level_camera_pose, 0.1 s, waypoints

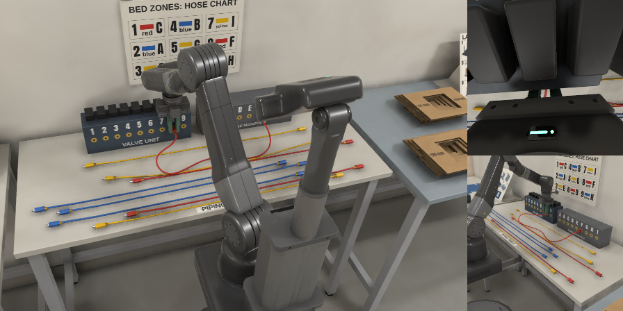R -164 939 1240, 0 100 -1, 95 0 33, 15. Base. Camera 1006, 4 65 76, 100 -6 0
R459735560500600499595500533015 B500500500

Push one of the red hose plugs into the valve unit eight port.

R459735561500600500595500533000
